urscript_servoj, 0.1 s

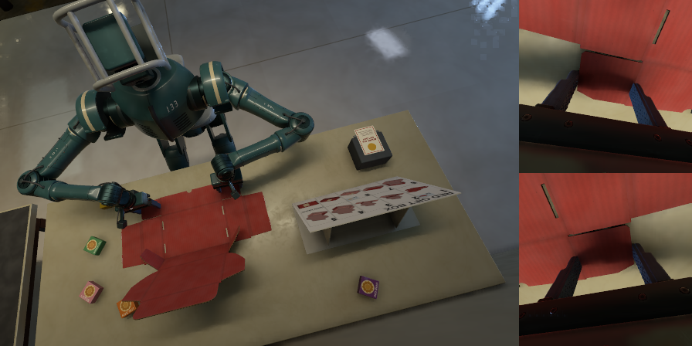R joints 75 55 -79 128 -96 89 -110, 349 -175 18, 0 9 -100, 3 -100 -9, 74. L joints 70 53 -74 130 -98 92 -103, 338 162 18, 0 -9 -100, 3 -100 9, 74. Torso joints 298. Base. Camera 691 303 962, -38 -1 -93, 20 97 -10
servoj([1.3112, 0.9641, -1.3841, 2.2377, -1.6743, 1.5541, -1.9113]) # right
rq_move(84) # right
servoj([1.2281, 0.9209, -1.2955, 2.2751, -1.7095, 1.6119, -1.7910]) # left
rq_move(84) # left
set_torso([0.298])
set_base([0.000, 0.000, 0.0000])

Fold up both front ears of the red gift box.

servoj([1.2923, 1.0292, -1.3281, 2.2464, -1.5976, 1.4615, -1.9733]) # right
rq_move(93) # right
servoj([1.2045, 0.9898, -1.2334, 2.2894, -1.6394, 1.5102, -1.8579]) # left
rq_move(92) # left
set_base([0.000, 0.000, 0.0001])
